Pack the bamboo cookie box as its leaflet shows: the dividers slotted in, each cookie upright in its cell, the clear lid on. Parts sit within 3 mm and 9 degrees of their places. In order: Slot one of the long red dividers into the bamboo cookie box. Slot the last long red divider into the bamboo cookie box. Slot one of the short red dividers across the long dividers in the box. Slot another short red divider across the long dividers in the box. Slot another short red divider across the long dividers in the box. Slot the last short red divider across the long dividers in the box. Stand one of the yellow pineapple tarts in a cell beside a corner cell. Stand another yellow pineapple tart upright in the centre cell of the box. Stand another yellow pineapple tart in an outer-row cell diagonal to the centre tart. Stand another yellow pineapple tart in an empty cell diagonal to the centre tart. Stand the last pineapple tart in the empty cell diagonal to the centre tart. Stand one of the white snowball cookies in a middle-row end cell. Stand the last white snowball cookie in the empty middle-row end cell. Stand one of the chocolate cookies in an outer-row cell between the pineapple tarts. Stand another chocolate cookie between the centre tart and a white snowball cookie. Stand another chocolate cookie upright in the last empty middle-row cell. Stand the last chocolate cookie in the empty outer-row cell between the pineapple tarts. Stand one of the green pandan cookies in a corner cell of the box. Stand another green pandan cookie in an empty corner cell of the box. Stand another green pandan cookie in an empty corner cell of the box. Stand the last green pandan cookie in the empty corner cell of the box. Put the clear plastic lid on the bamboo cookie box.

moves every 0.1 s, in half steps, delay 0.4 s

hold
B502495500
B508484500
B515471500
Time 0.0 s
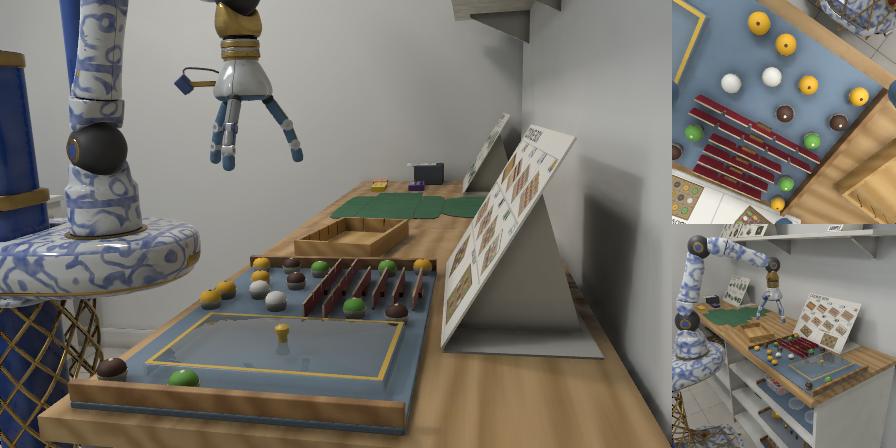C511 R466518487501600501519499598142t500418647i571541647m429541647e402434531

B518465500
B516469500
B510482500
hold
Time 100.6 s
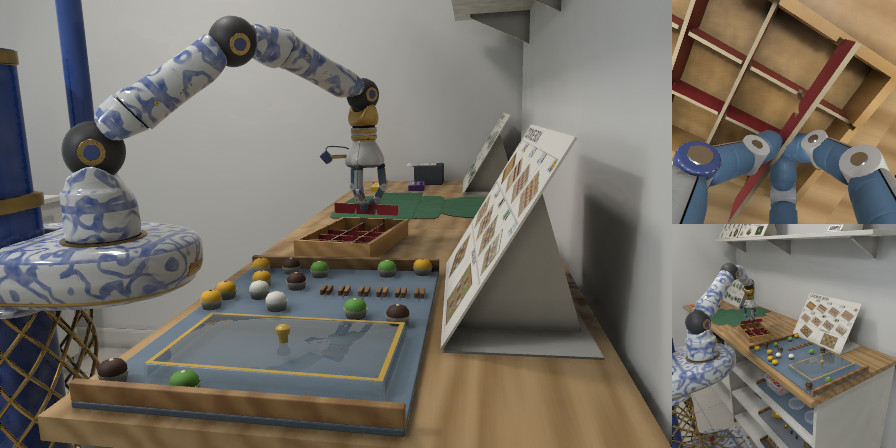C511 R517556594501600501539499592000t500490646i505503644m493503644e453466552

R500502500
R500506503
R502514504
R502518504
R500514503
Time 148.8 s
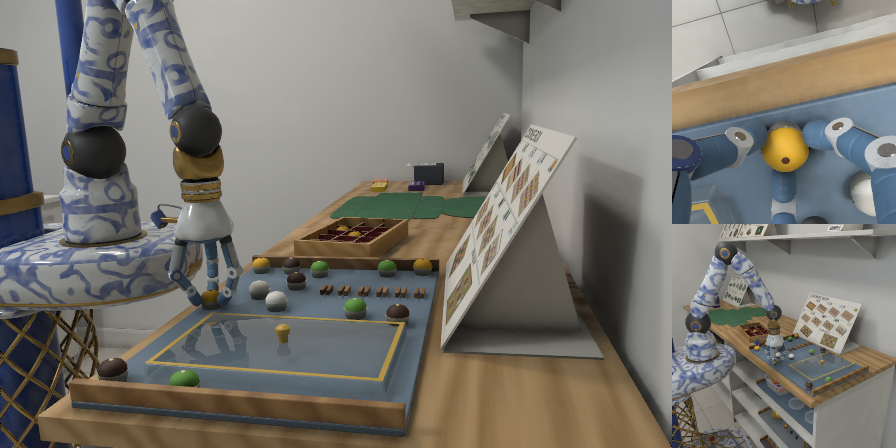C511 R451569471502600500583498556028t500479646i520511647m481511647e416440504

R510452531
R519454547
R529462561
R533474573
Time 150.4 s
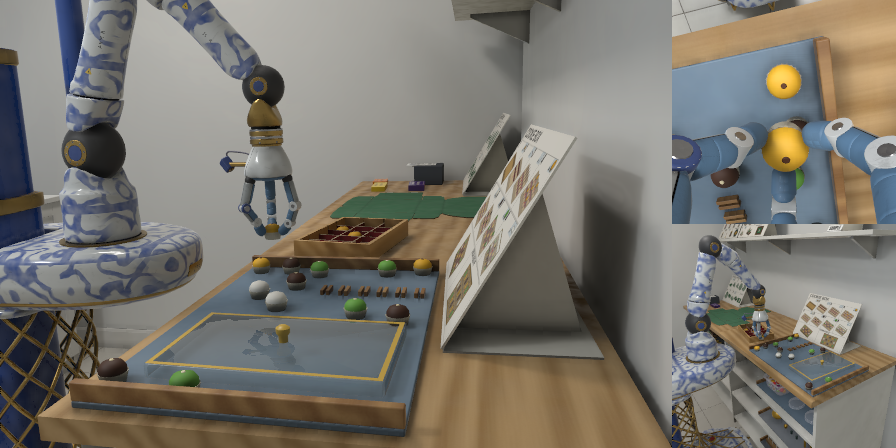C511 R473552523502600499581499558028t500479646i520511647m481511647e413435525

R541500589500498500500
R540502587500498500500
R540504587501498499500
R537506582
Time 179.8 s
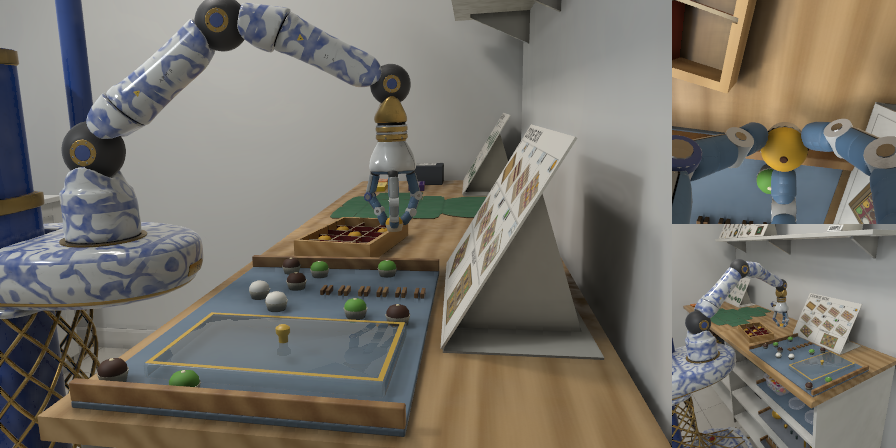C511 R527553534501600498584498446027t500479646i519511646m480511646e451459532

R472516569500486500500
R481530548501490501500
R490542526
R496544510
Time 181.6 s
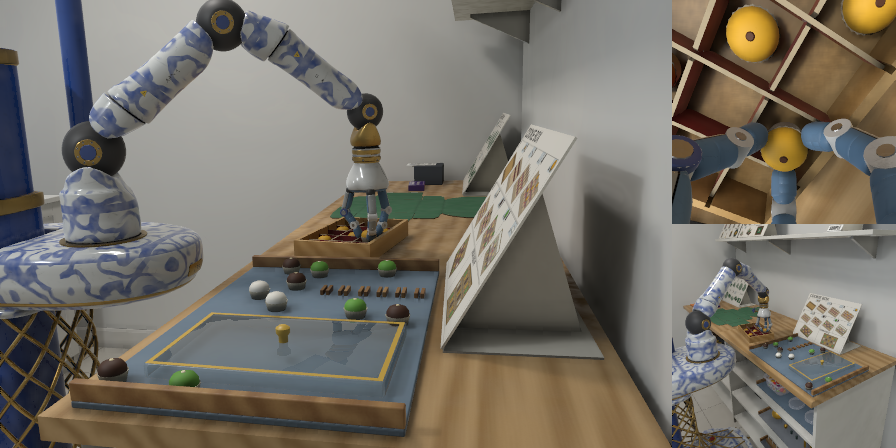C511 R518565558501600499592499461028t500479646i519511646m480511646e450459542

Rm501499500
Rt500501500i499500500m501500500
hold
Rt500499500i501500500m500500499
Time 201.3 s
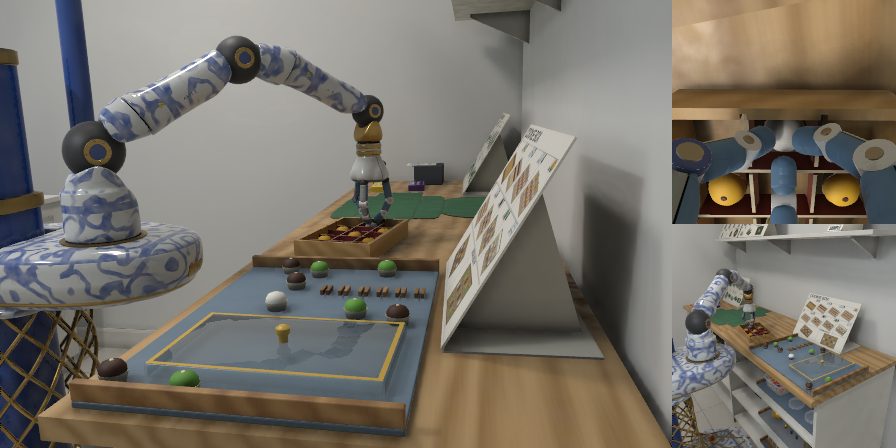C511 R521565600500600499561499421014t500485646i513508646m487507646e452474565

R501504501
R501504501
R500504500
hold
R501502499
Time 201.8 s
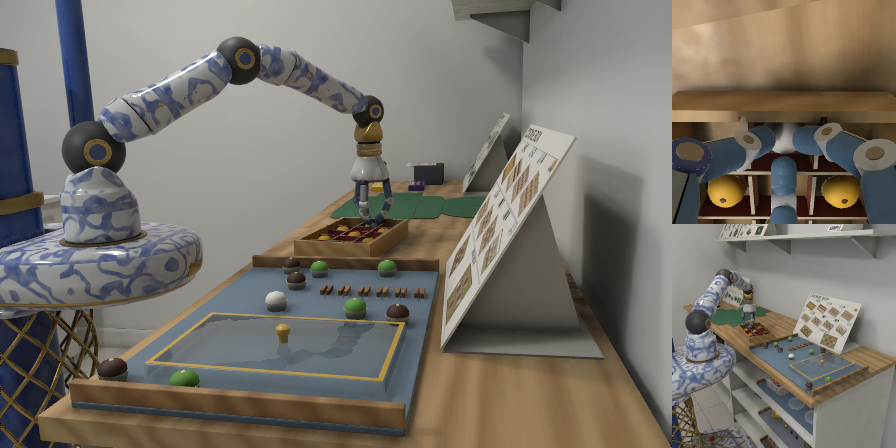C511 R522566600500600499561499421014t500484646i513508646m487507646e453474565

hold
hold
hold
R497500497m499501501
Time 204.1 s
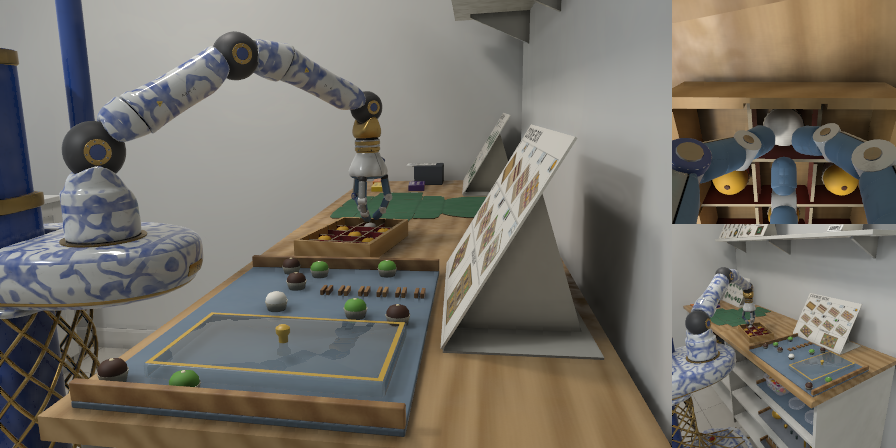C511 R521562599500600499561499421015t500484646i513508646m486508647e451471564

hold
R497494492t500497500i503501500m498501499
R493486483t500491500i508504500m493504499
R491478471t500487500i512507500m489507500
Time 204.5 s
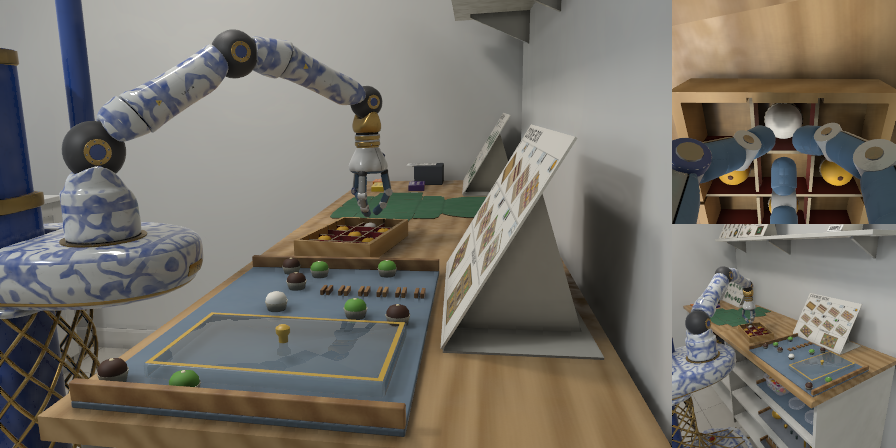C511 R521560599500600499561499421015t500484646i513508646m486508647e451471564

R488472460
R483468441500496500500
R477470428500490500500
R473480416499486501500
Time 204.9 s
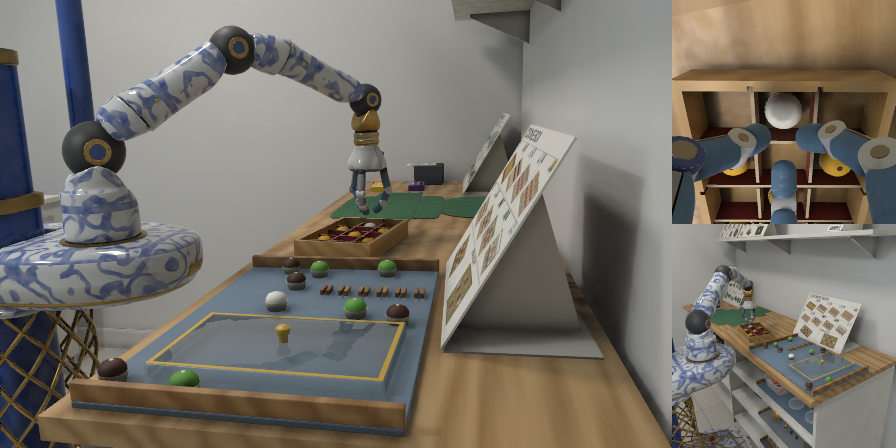C511 R520558596500600499561499421029t500476647i520511646m481511646e449467562

R471490409499480501500m499500500
R471496407499478501500
R471496407499476501500
R471498407499476501500
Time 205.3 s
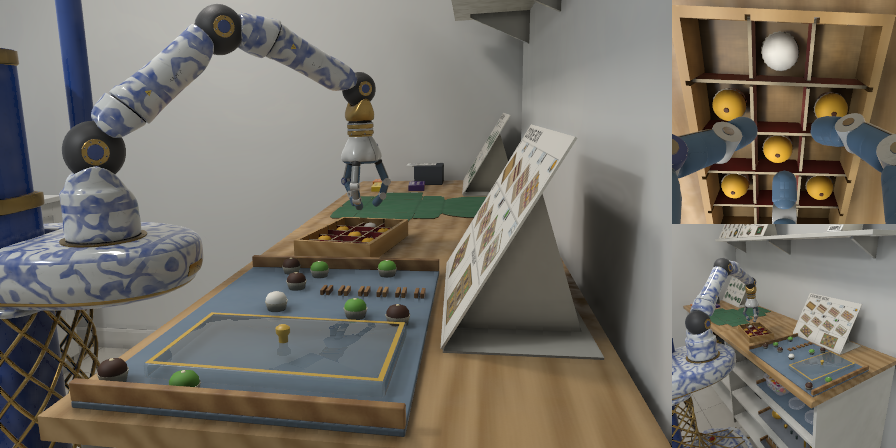C511 R515552581501600499566499425042t500471646i526515646m475515647e444457554

R471500404499476501500
R472500402499478501500
R471500404500478500500
R468502404500476500500
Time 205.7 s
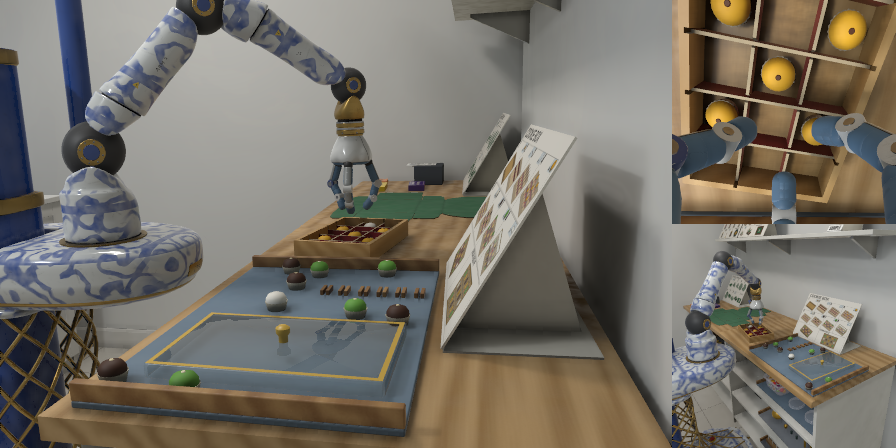C511 R509552562501600499578498437043t500471646i526515646m474515647e439449543

R468500404499476501500
R468500404499476501500
R470500405499476501500
R470498405499478501500
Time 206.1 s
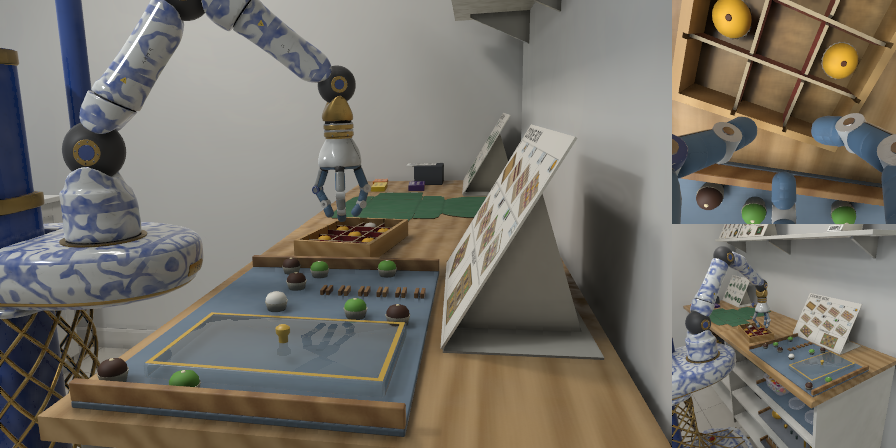C511 R503552542502600499587498451043t500471646i526515646m474515647e433444534

R471498407499478501500
R474498406500476500500
R473500408500476500500
R471502409499476501500
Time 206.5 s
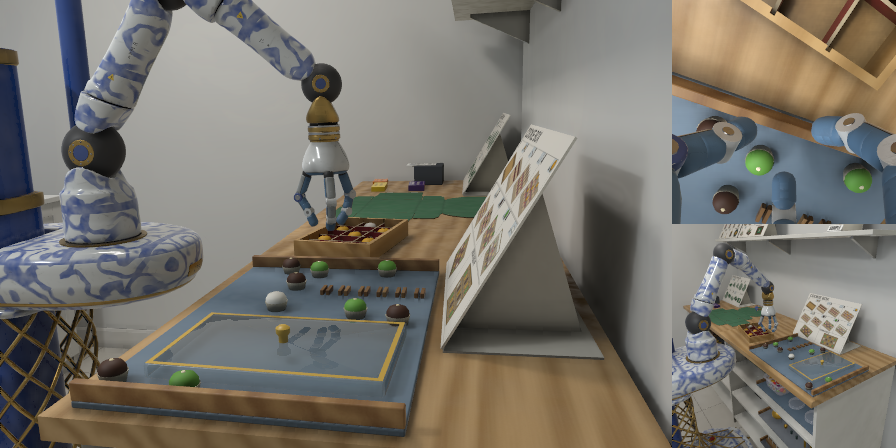C511 R496552522501600499594498467043t500471646i526515646m474515647e429441526

R471500409497478500500
R471500407497476500500
R470500405500476500500
R471502404500476500500
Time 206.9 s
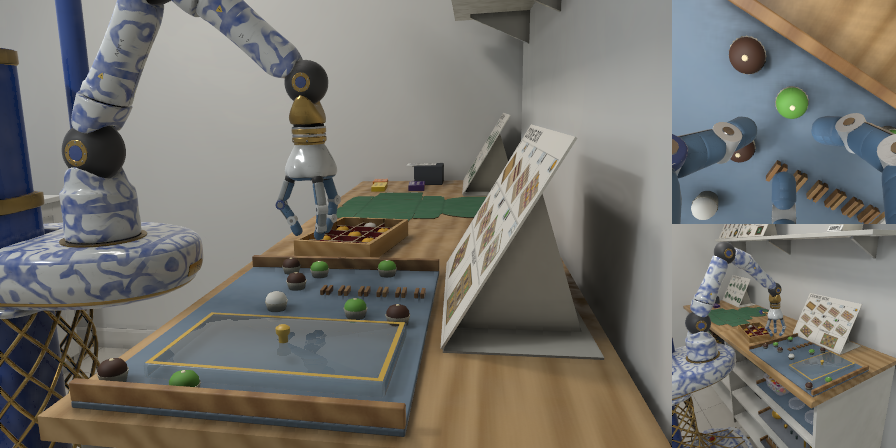C511 R490552503502600500599498484043t500471646i526515646m474515647e425440518

R471504407499478501500
R472516418499482501500
R477532430499486499500
R483542450499490499500
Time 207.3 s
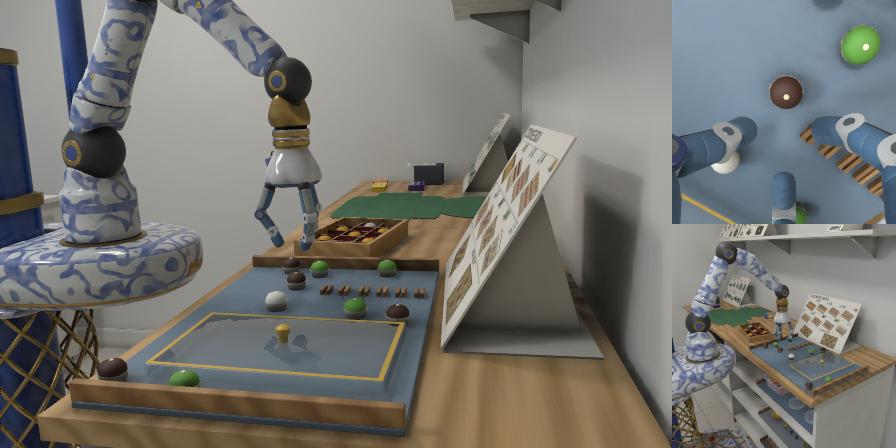C511 R484552483502600500600498501043t500471646i526515646m474515647e423441511

R490542469
R495534485
R497524492
R498512496
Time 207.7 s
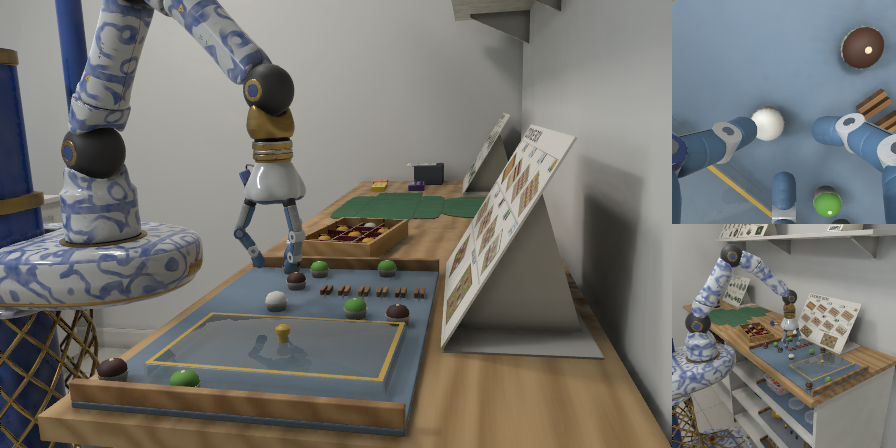C511 R478558468502600500599498512043t500471646i526515646m474515647e424444503

hold
hold
hold
R499502501
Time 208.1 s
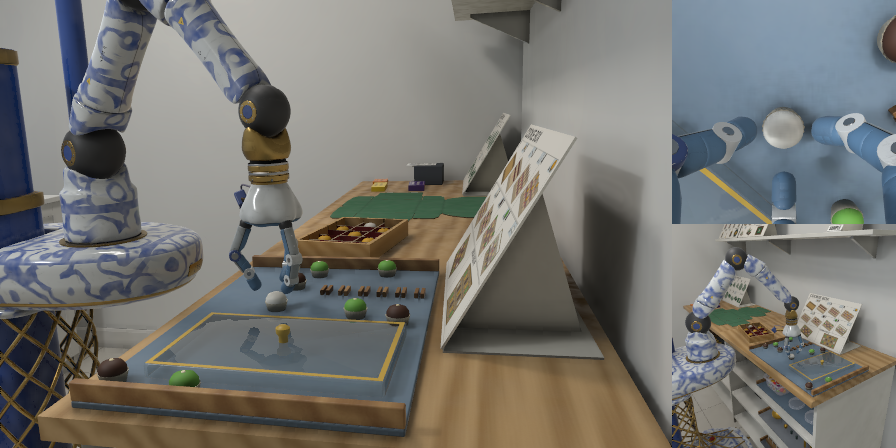C511 R478563466502600499599498513043t500471646i526515646m474515647e427446500

R497506503
R499512501
R499516501
R500516500
R501516501
R501512501
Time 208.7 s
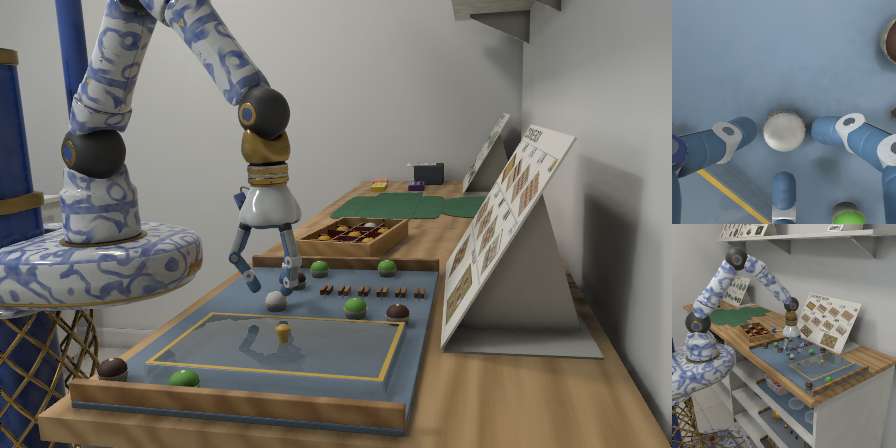C511 R477564466502600499599498513043t500471646i526515646m474515647e427447500

R500510500
hold
R500502500
hold
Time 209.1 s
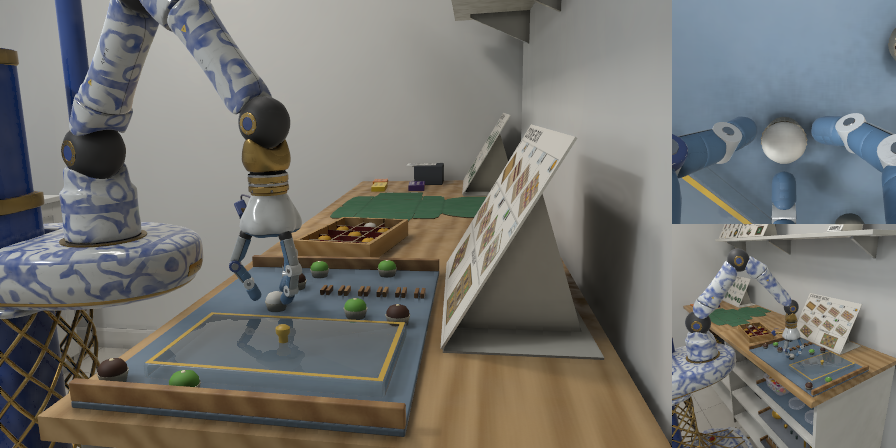C511 R478568467502600499599498513043t500471646i526515646m474515647e429448499

hold
Rt500503500i498499500m503498499
Rt500505500i496498500m505497499
R500498497m505497500
Rt500505500i496498500m504498500
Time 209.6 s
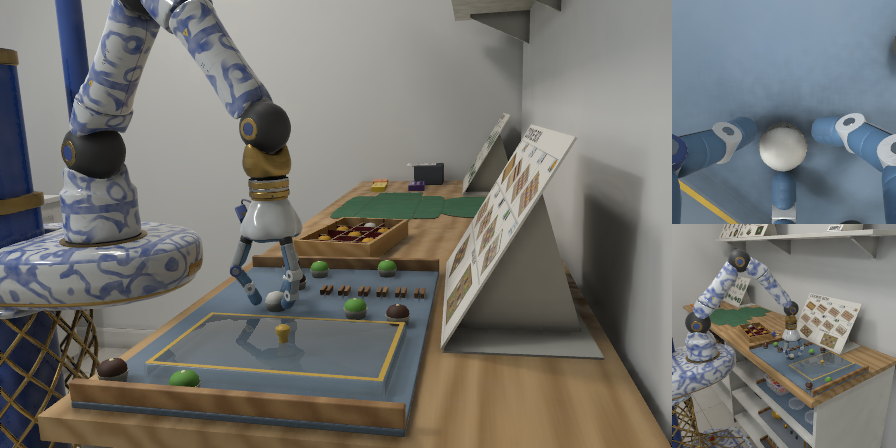C511 R478569467502600499599498513043t500471646i526515646m474515647e429448499

Rt500505500i496498500m504498500
Rt500505500i496498500m504498500
Rt500502500i496498500m504498500
Rt500502499i498498499m503498499
Rt500505497i494496497m507496496
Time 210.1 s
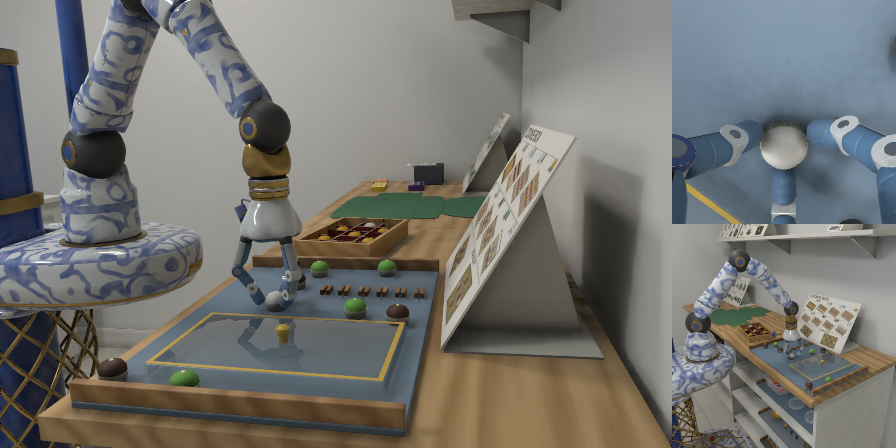C511 R478569466502600499599498513032t500477647i522513646m480512646e429448499

Rt500507497i492495496m508495496
hold
hold
hold
hold
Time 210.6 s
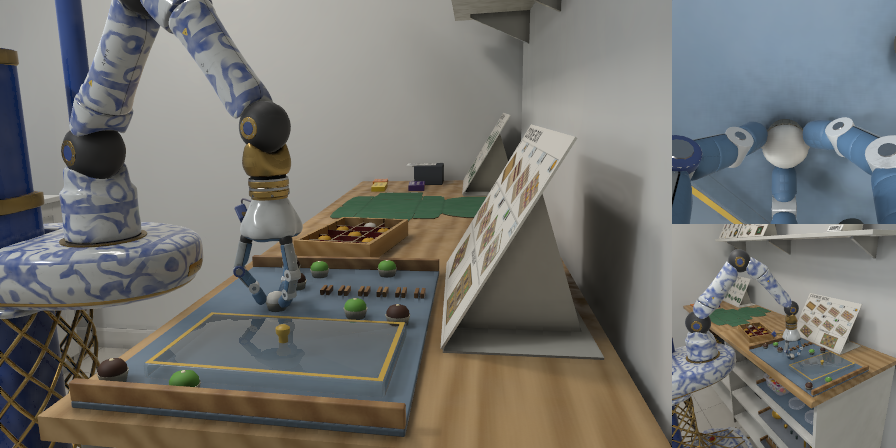C511 R478569466502600499599498513027t500479646i520511646m482511646e429448499

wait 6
R500494500
R500486500
R500476500
R500466503
R503458511
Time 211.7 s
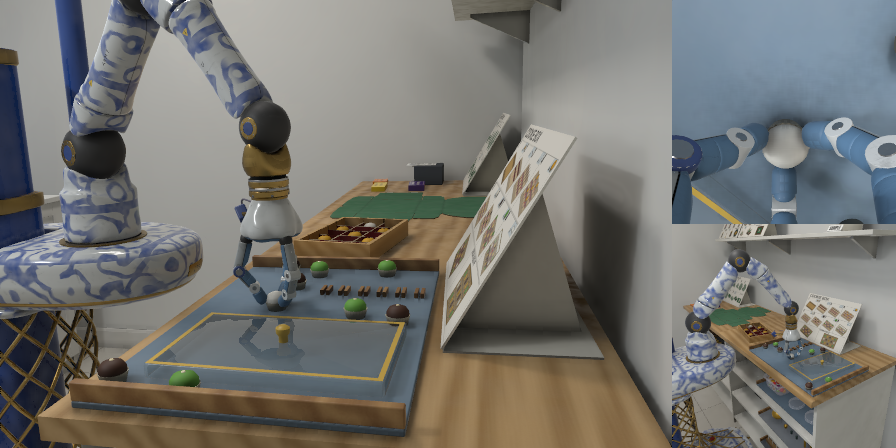C511 R478568466502600499599498513026t500480646i519511646m482511646e429448499

R507454525
R511456542
R514462559
R518474573
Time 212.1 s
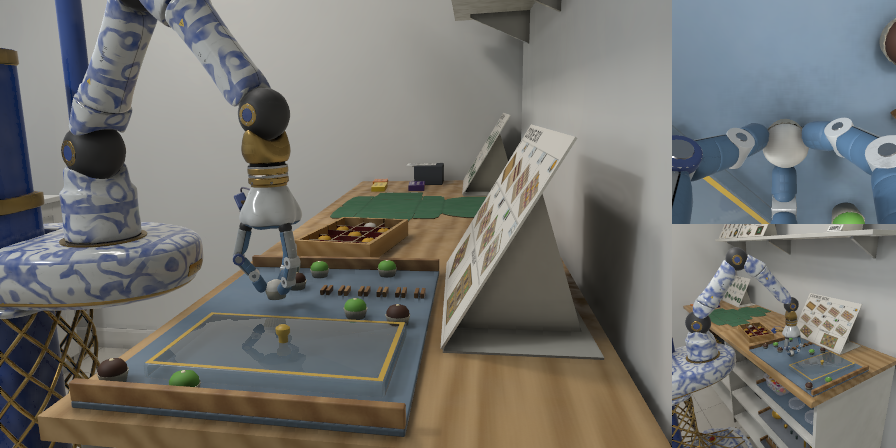C511 R478562467502600499599498513026t500480646i519511646m482510646e426445501

R520486583
R523494588
R523498591
R524500589
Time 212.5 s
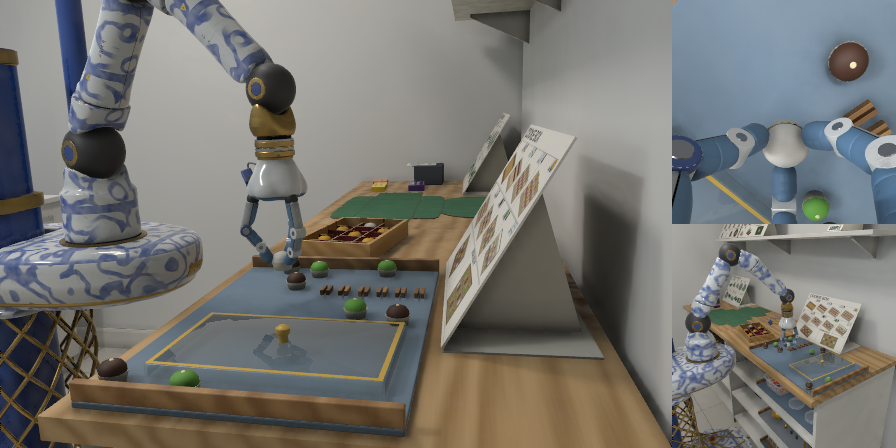C511 R481554479502600499599498513026t500480646i519511646m482510646e423441509

R522500590
R522500590t500505498i492497497
R522498590
R523498588
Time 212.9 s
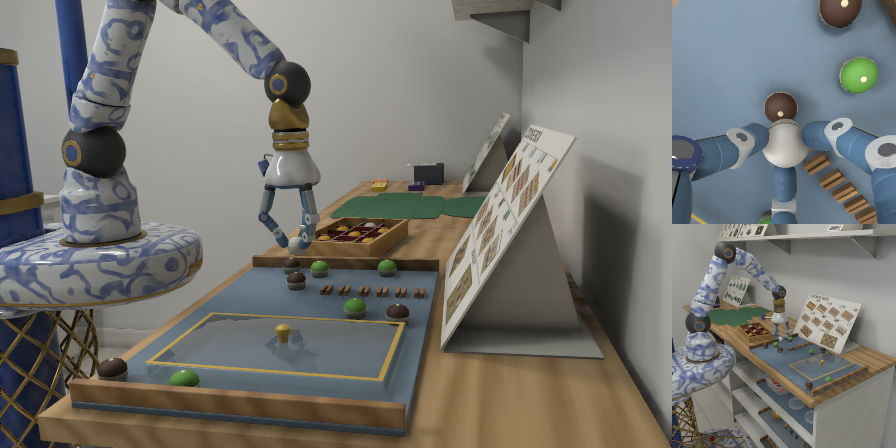C511 R486553497502600499599498513026t500480646i519511646m482510646e423440516

R523500588
R524502589
R524502589
R523502588
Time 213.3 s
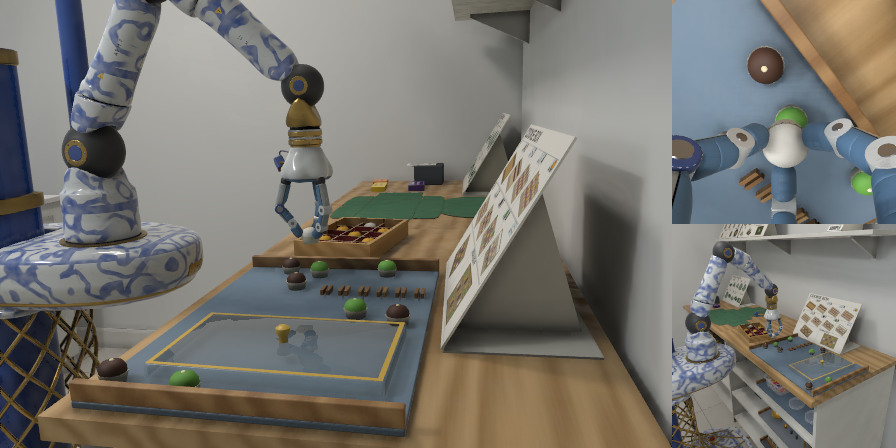C511 R490553516502600499599498513026t500480646i519511646m482510646e425440522

R521502587
R518506581
R519512571
R517526550
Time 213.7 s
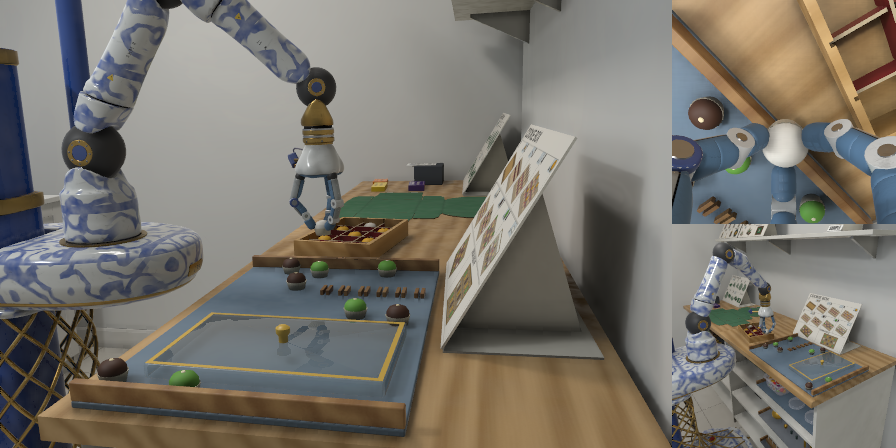C511 R496553535502600499599498513025t500480646i518511646m482510646e429442528

R509540529
R504542514
R503536506i494496497
R503526503
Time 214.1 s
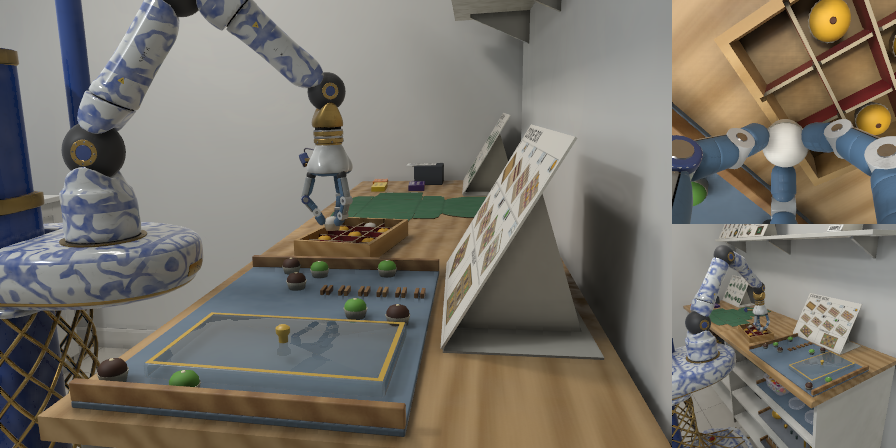C511 R499556550502600499599499513025t500480646i518511646m482510646e435445534

R501516501
R500506500
hold
hold
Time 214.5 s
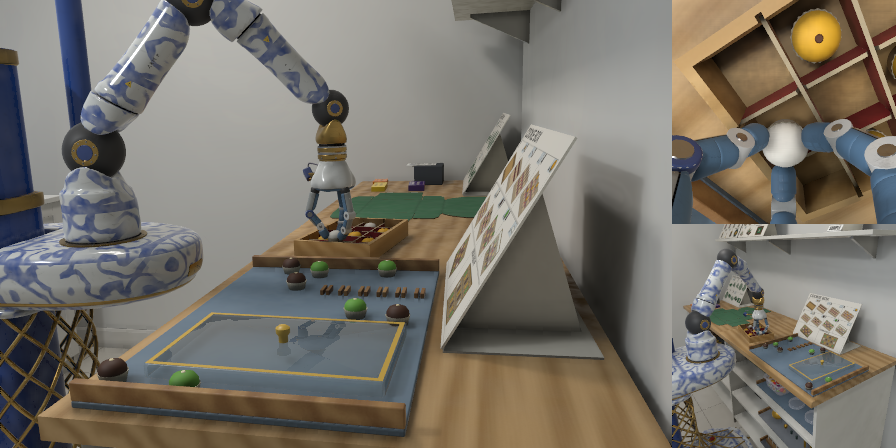C511 R500564552502600499599498513025t500480646i518511646m482510646e439449535

hold
R503500500
Rt500503499i496497498m505498498
R503502500t500502499i497497498m504498498
Ri497498499
R500502500i497498499m503499499
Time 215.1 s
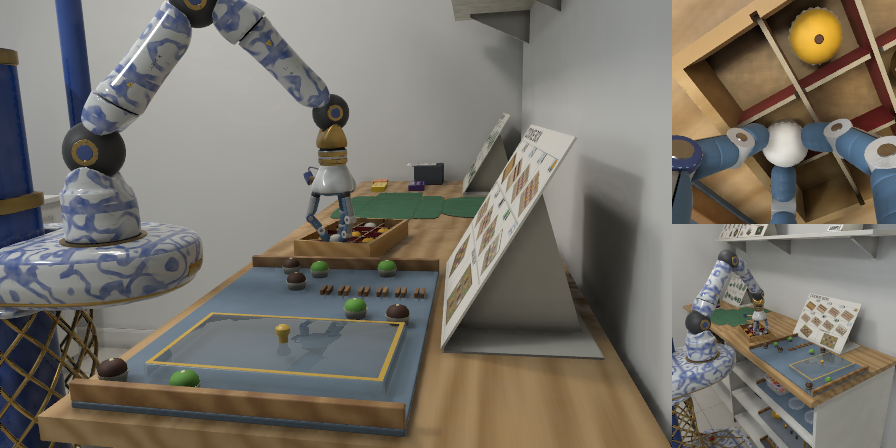C511 R500565552502600499599498513025t500480646i519511646m482510646e440449535

Ri497499499m502499499
Rt500502499i497499499
hold
Rt500501500i498499499m502499499
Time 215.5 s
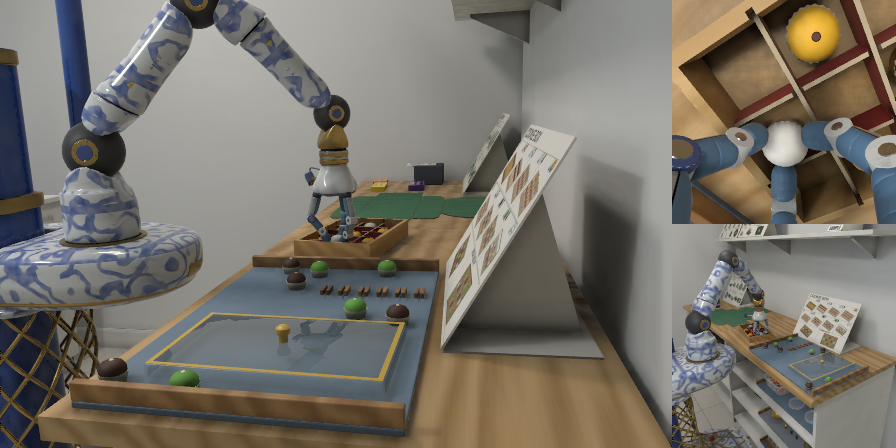C511 R501565552502600499599498513026t500479646i519511646m482510646e440449535

Ri499500500m501500500
Rt500499500i501500500m499500500
Rt500499500i501501500m499501500
Rt500498500i502501500m498501500
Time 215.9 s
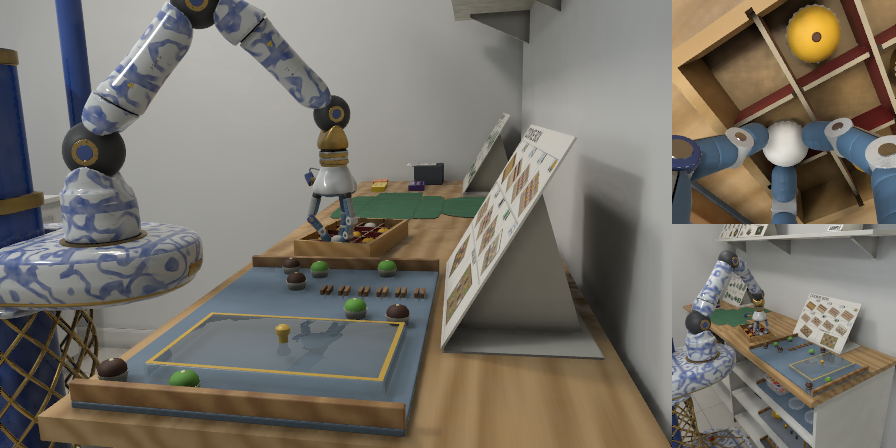C511 R501566552502600499599498513026t500479646i519511646m482511646e440449535

Rt500497500m497502500
Rt500497500
hold
hold
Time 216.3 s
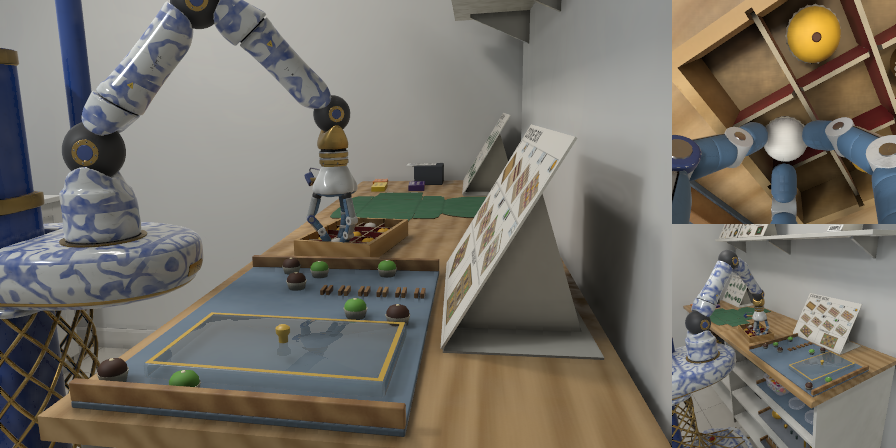C511 R501566552502600499599498513028t500478646i520512646m481511646e440449535

hold
Rt500504500i496498500m504498500
Ri492495500m508495500
Rt500504500i496498500m505497500
Rt500504500i496498500m504498500
Rt500504500i497498500m503498500
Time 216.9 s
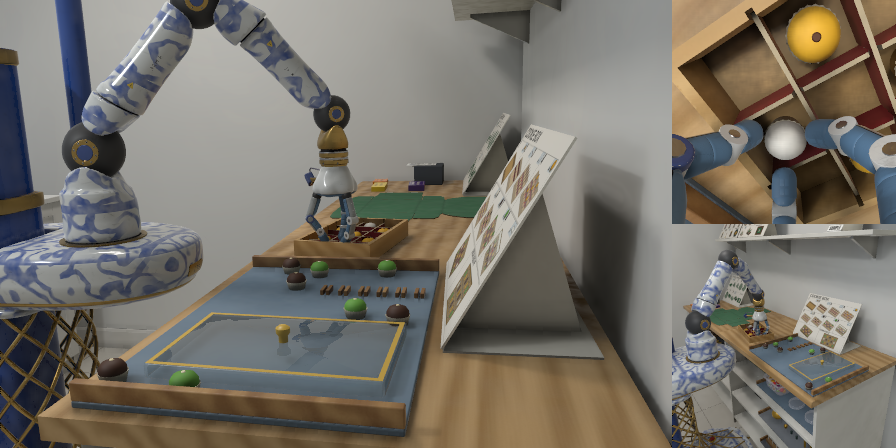C511 R501566552502600499599498513034t500475646i522512646m479513646e440449535

Rt500504500
Rt500502499i496498498m503498498
Rt500501500i499500500m501500500
R501498499t500502499i497499499m502498499
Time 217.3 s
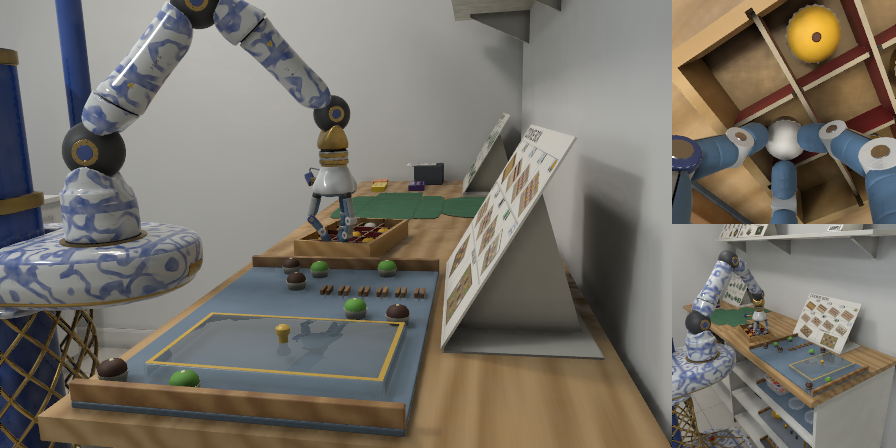C511 R501566552502600499599498513021t500481646i516509646m485509646e440449535

R504498498t500505498i494496497m506497497
Rt500505498i493496497m507496497
R504500498t500498501i501500501m499501501
Rt500500501i499500500m500500501
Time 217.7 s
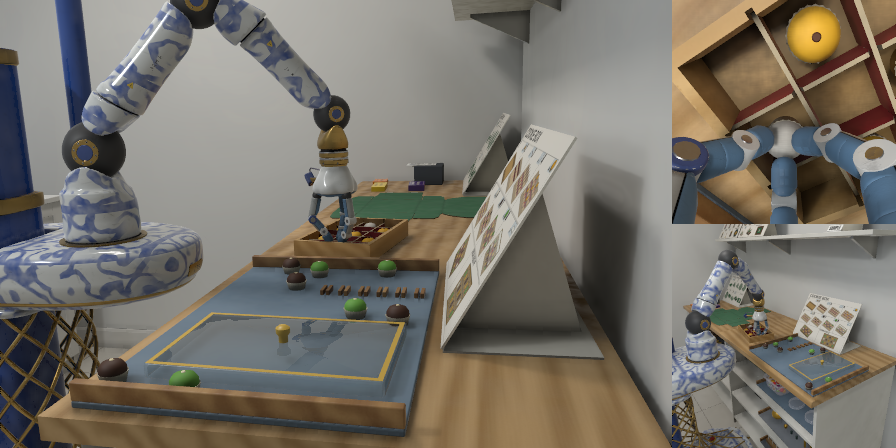C511 R501565552502600499599498513014t500484646i513508646m487507646e440449535

Rt500497502i506503503m494503503
Rm496502502
Ri504502502
hold
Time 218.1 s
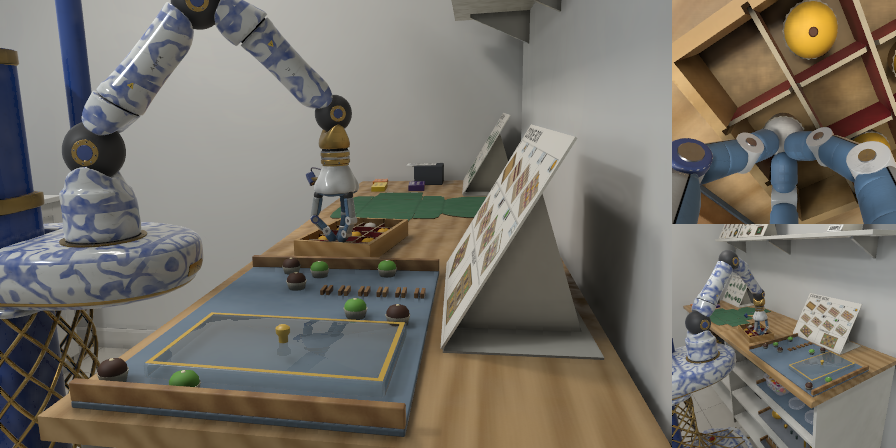C511 R502565551502600499599498513008t500486645i509505645m490506645e441450535

hold
R499502499
R499504499
hold
R500502500
R500502500
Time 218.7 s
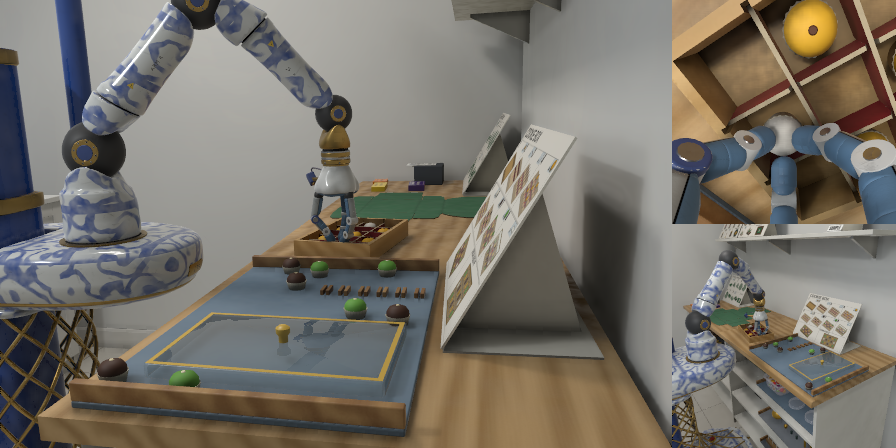C511 R502565551502600499599498513014t500485646i513507647m487508647e441450535

R500502500
R500502500
hold
R500500500
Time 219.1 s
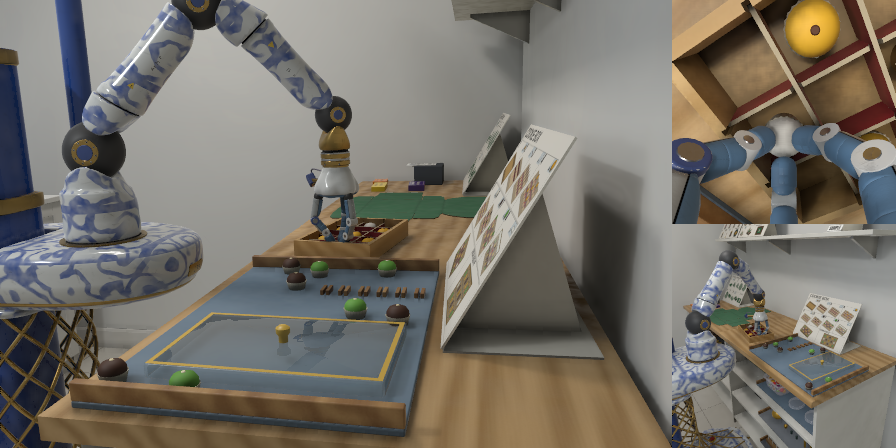C511 R502566551502600499599498513014t500485646i513507647m487508647e441450535

Ri501501500
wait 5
R497500500
R494500503m499501500
R494500503
R494500503
hold
hold
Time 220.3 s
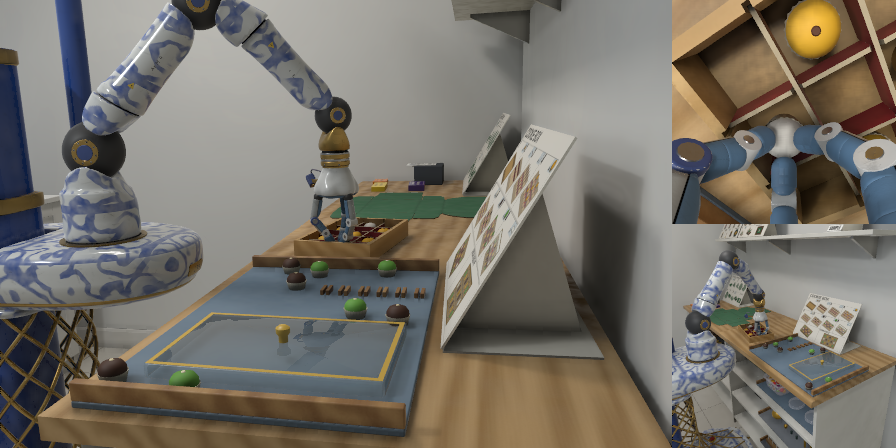C511 R501566552502600499599498513015t500485646i514508647m487508647e441450535

Rm500499500
R500500500
hold
Rm501499500
